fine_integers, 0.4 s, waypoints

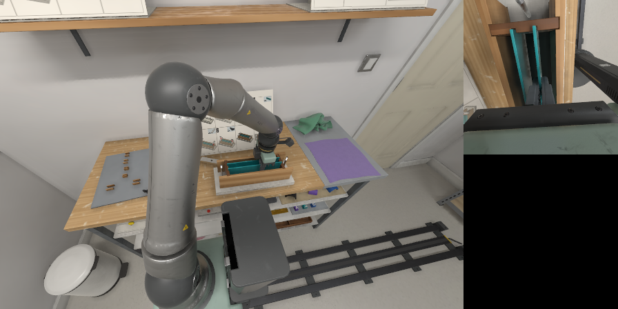R -288 -341 953, 0 0 -100, 2 100 0, 4. Base. Head -100 48. Camera -81 73 1526, -12 -66 -74, -98 17 0
-28760,-34062,95304,261,31379,23,357,0,0,0,-17451,8380

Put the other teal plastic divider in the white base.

-28661,-34057,95304,250,31394,-14,1757,3,-1,1,-17441,8379
